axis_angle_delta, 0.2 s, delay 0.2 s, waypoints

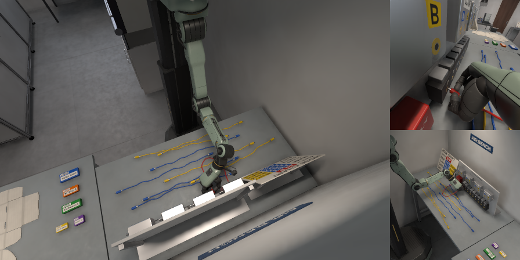R 669 -230 902, 45 -3 -89, -13 -99 -4, 0, tips 23 43 129, 24 68 130, 8 54 76, -14 52 67. Base. Camera 796 -404 1968, -42 24 -87, 51 86 -1

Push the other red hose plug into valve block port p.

position: 0.7 0.0 0.4; rotation: -0.13 -0.83 -0.54 0.8; gripper: 0.0; thumb: 0.3 1.4 -0.7; index: 0.2 -1.3 -0.7; middle: 0.0 0.1 -0.1; ring: 0.0 0.0 -0.1
base: 0.0 0.0 0.0
